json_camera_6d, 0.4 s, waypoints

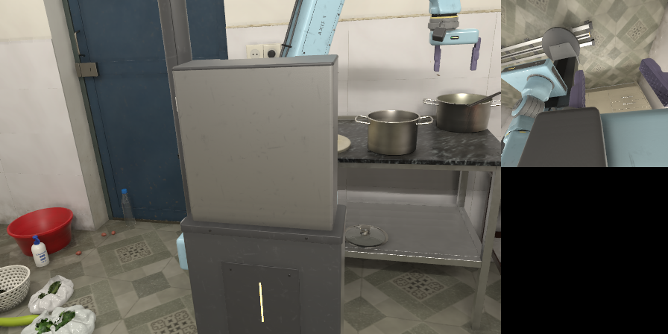R 478 -255 1048, 7 93 36, 96 3 -27, 72. Base. Camera 961, -7 -93 -36
{"arm": {"position": [0.478, -0.255, 1.048], "rotation": [0.265, -0.361, 0.894, 0.962, 0.033, -0.271], "gripper": 0.072}, "base": [0.000, 0.000, 0.000]}

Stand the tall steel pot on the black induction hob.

{"arm": {"position": [0.484, -0.254, 1.150], "rotation": [0.674, -0.304, 0.673, 0.736, 0.194, -0.649], "gripper": 0.040}, "base": [0.000, 0.000, 0.000]}
